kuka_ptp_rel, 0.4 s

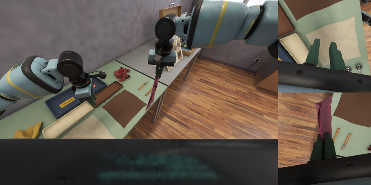R joints 123 22 -110 89 113 -81 -109, 473 -97 1136, 0 0 -100, 17 99 0, 3. L joints 80 51 -67 121 85 -104 -7, 373 232 1055, 0 1 -100, -96 -27 0, 21. Torso joints 514. Base. Head 0 49. Camera 94 0 1437, 66 0 -75, 0 -100 0

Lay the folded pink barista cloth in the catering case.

R: PTP_REL {A1 1.90, A2 9.80, A3 2.03, A4 9.10, A5 -1.34, A6 -2.90, A7 -11.19}
R: GRIP(0.0)
L: PTP_REL {A1 -0.06, A2 -0.04, A3 -0.06, A4 -0.02, A5 -0.03, A6 0.03, A7 0.02}
